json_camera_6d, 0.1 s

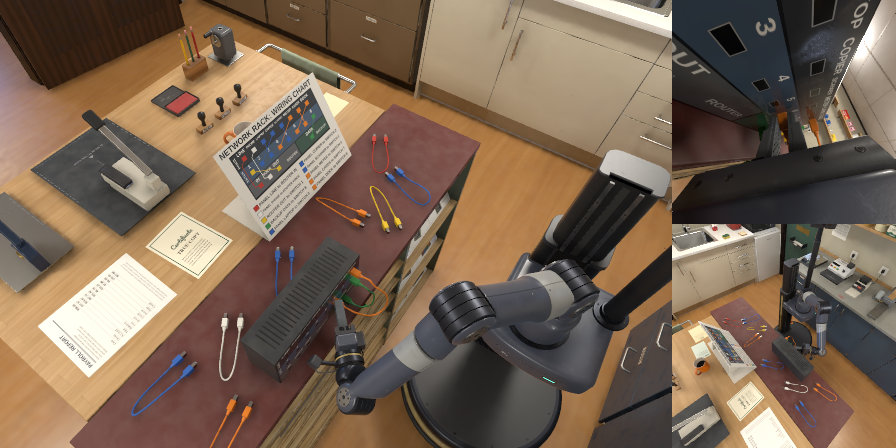R 7 207 1150, -17 -81 57, 1 -58 -82, 13. Base. Camera 2005, 0 -58 -82
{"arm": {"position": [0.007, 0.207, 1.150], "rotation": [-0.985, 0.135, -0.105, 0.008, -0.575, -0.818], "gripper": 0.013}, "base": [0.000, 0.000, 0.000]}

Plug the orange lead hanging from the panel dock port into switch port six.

{"arm": {"position": [0.008, 0.207, 1.150], "rotation": [-0.985, 0.135, -0.105, 0.007, -0.582, -0.813], "gripper": 0.027}, "base": [0.000, 0.000, 0.000]}
